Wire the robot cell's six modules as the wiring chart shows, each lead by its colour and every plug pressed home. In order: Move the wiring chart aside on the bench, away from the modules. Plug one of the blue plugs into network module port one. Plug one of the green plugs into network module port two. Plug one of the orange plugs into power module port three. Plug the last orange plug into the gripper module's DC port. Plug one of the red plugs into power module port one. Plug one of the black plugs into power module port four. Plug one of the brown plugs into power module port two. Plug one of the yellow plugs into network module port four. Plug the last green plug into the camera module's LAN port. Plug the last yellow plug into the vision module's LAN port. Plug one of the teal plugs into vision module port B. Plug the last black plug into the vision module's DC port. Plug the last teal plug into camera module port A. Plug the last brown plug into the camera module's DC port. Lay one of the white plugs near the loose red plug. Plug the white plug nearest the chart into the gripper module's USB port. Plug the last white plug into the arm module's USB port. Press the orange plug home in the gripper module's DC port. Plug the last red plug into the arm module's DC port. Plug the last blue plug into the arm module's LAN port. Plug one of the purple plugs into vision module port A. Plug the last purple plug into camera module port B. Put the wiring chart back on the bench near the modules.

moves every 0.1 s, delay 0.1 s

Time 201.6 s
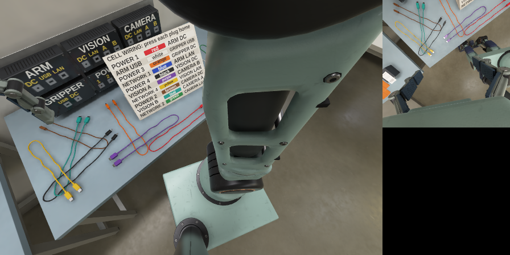C563 R420563282499600500594501535138e507499275 E480562

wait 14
Re500500505
hold
hold
Re501500504
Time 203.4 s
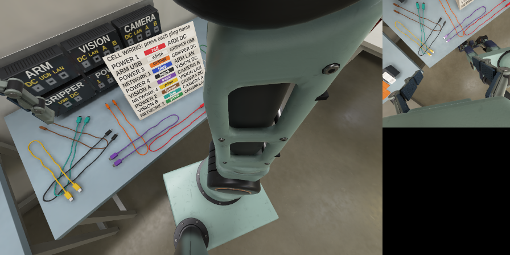C563 R420563283499600500594501534138e508499276 E480562

hold
hold
hold
hold
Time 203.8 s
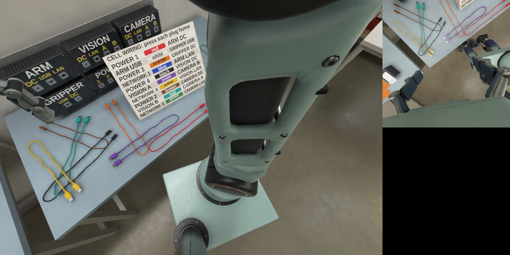C563 R420563282499600500594501535138e508499277 E480562

B504497508
B512492522
B521487538
B529483551
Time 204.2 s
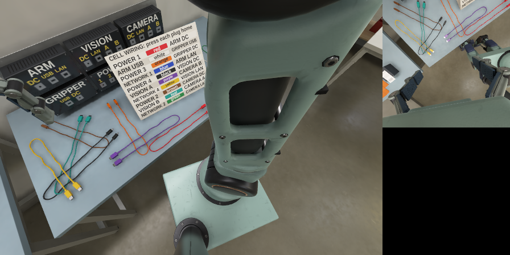C562 R420563282499600500594501535138e508499278 E480562

B535480561
B538478566
B538478568
B534480563
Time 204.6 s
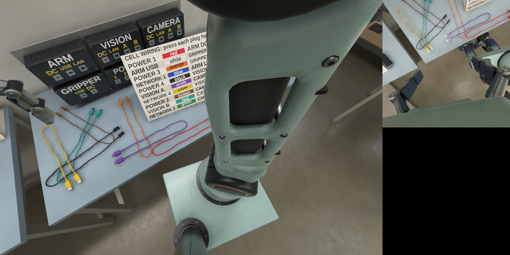C562 R420563282499600500594501535138e508499277 E480562

B530483555
B524486544
B515491528
B507496512
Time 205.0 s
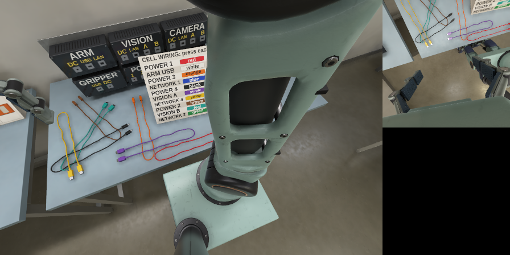C563 R420563282499600500594501535138e508499277 E480562

hold
hold
hold
hold
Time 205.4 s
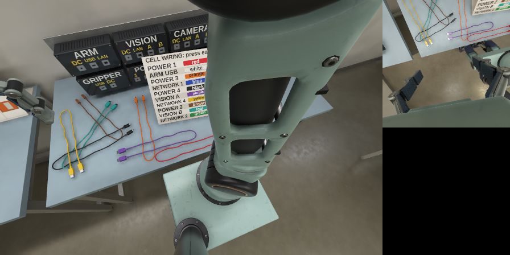C563 R420563282499600500594501535138e508499277 E480562

hold
R500498500
R500492500e500492500
R500484500e500483500
R500480500e500479500
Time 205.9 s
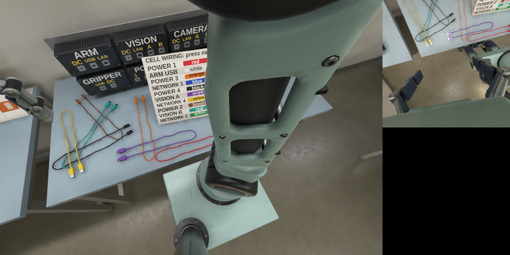C563 R420562282499600500594501535138e508499277 E480562

R500481500e500479500
R500487500e500485500
R500494500
hold
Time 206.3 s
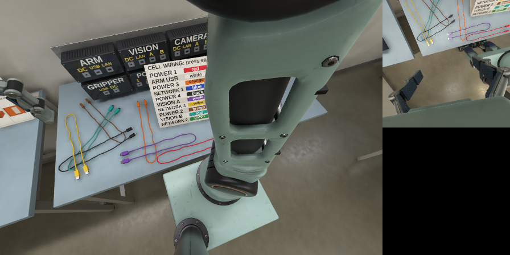C563 R420563282499600500594501535138e508499277 E480562

hold
hold
hold
R508503511502505499495
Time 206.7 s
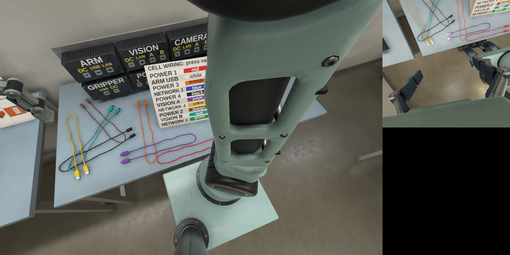C563 R420563282499600500594501535138e508499277 E480562

R518508524504510498486
R527512536506514497500
R532514544508518496485
R535515547508519494500
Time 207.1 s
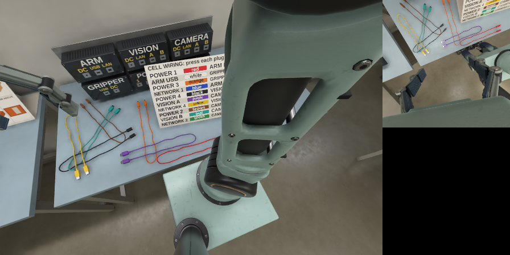C563 R429567295503600507598496518123e512498277 E480562

R536516547508519493488
R536516548507519493500
R536516548507519493487
R536516548507519492500
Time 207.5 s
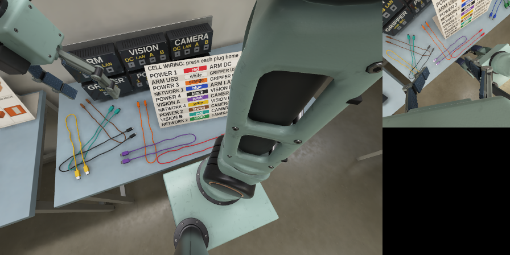C563 R444574316516598515598486487105e516498277 E480562

R536517548506519491488
R535516548505519491500
R535516547504518491488
R536516548504518490500
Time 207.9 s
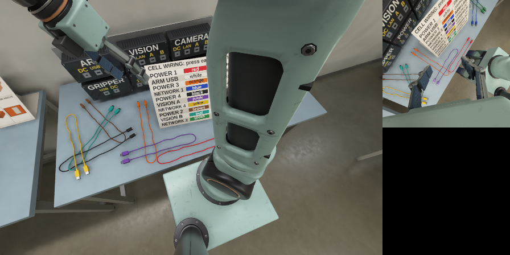C563 R460581337533593515587476458088e512498282 E480562

R536516548503518490488
R536516548502518491500
R537517547502518491488
R536516546501517490500
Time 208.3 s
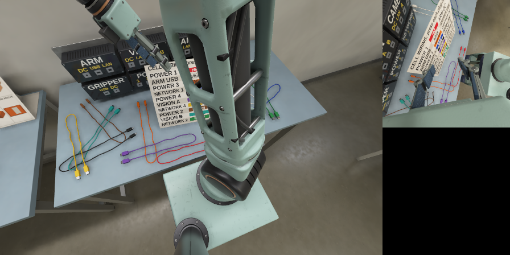C563 R476589359549587506568466435070e501502293 E480562

R535516547500517490488
R535517548499517491500
R536517547498516491489
R535516546498515492500
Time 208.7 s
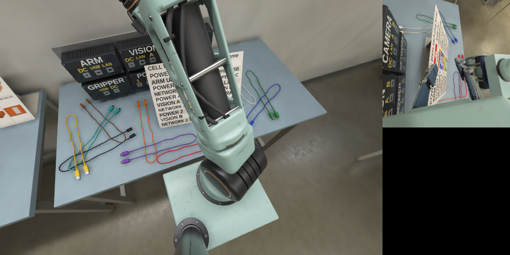C563 R492596380561579490542457420052e490512311 E480562

R531515542498514492494
R525512533498511494500
R517509523499508496500
R508503511
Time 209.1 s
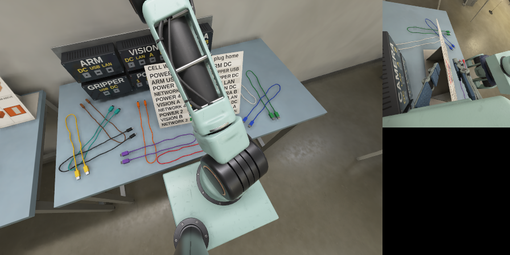C563 R504602396565572474521450416042e486530332 E480562

R502501503
R499500499500499500500
hold
hold
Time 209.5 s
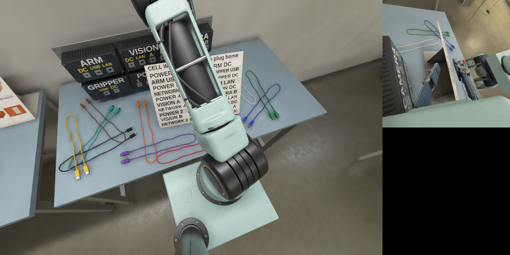C563 R505602398565571472519450416042e486534336 E480562

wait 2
E506492
E520470
E537445
E545433
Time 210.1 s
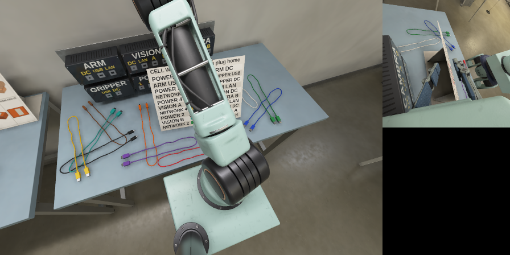C560 R509603397564571471517450415042e489534336 E482560

E538444
hold
hold
hold
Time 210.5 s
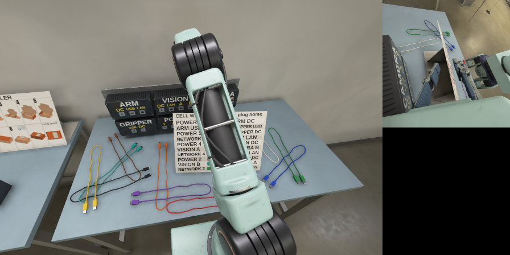C546 R536607391559571461503450414042e505538334 E491546

hold
hold
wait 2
R499510493
R498520485
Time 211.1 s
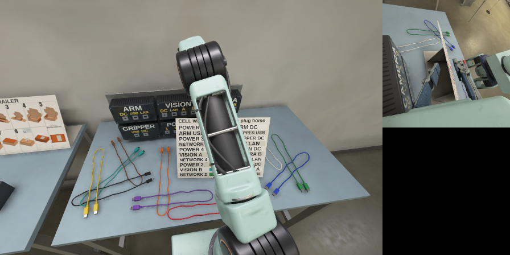C545 R537607390558571460502450414042e506538333 E492545

R498524483
R499524485
R500524486
R500520488
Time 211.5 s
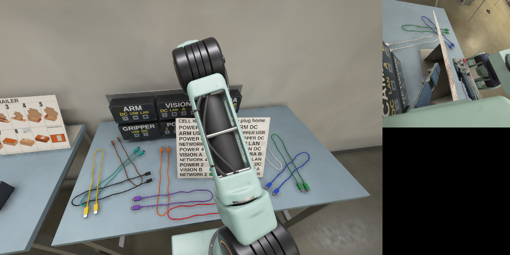C545 R537617384558571460502450414042e505536331 E492545

R500511493
hold
R500500500
R500500500500500500460
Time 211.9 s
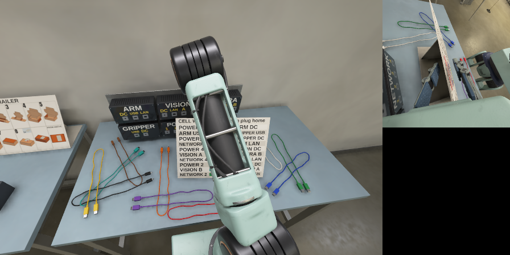C545 R537622381558571460502450414042e504535330 E492545

R500500500500500500460
R500500500500500500460
R500500500500500500466
hold
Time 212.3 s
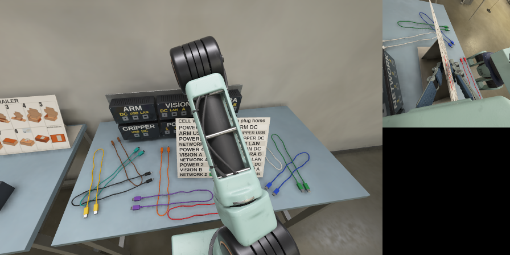C545 R537622381558571460502450414016e504535330 E492545

hold
hold
hold
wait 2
R500489500
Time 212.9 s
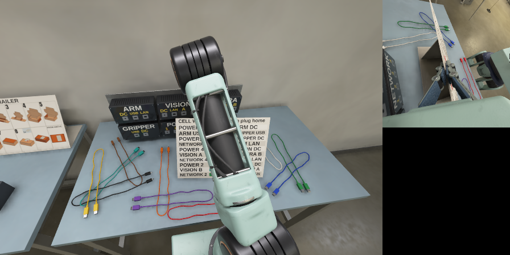C545 R537622381558571460502450413002e504535330 E492545

R503480502500499500500
R516481508500494500500
R530487514500488500500
R538493519499485500500
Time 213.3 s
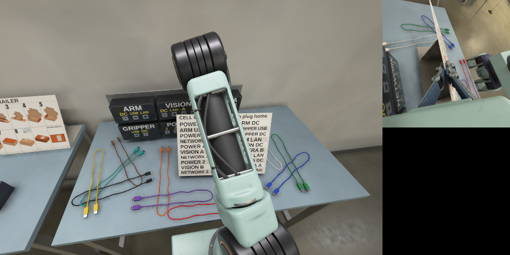C545 R540616382560571463506450413003e506532328 E492545

R540497520499484500500
R540500520500484500500
R540499520500484500500
R540499520500484500500
